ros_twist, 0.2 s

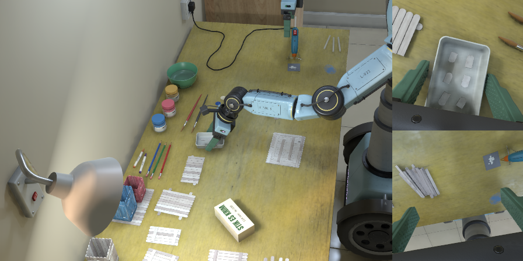R 421 14 277, 0 0 -100, 0 -100 0, 110. L 648 376 20, 49 10 -87, 19 -98 0, 74. Camera 240 1619 1312, 25 -68 -69, -96 -25 -10

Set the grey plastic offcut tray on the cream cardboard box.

right_twist: {linear: {x: 0.000, y: 0.000, z: 0.000}, angular: {x: 0.00, y: 0.00, z: 0.00}}
right_gripper: {position: 0.110}
left_twist: {linear: {x: 0.000, y: 0.000, z: 0.000}, angular: {x: 0.00, y: 0.00, z: 0.00}}
left_gripper: {position: 0.070}
